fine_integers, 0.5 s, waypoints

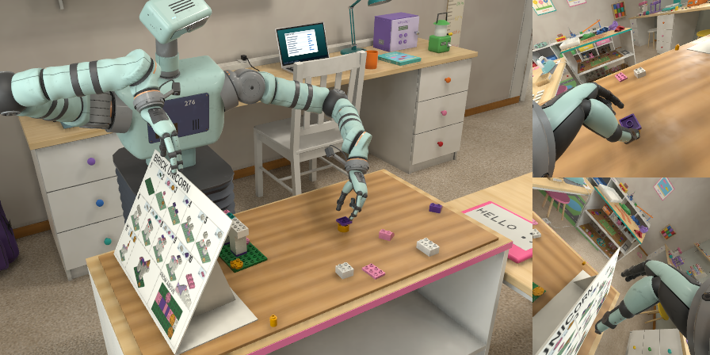R 515 -152 331, 3 0 -100, 100 0 3, 81, tips 13 -10 103, 18 89 104, 3 89 105. L 523 309 64, -1 -51 -86, -100 1 1, 30, tips 13 -10 105, 13 -68 105, 5 -37 62. Base. Camera 1528 -441 797, -80 41 -45, 47 88 -4
51512,-15172,33107,22131,22050,331,8060,1264,-1028,10332,1783,8898,10428,339,8949,10526,52321,30937,6405,19115,-19251,5159,2973,1262,-976,10468,1282,-6758,10529,514,-3659,6215,0,0,0

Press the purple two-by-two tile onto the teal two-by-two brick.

51518,-15181,33149,22126,22041,337,8060,1259,-1023,10334,1785,8896,10429,338,8947,10527,52369,31079,5154,15831,-15945,9033,2840,1261,-1105,10464,1289,-6693,10529,514,-3661,6298,5,-2,1
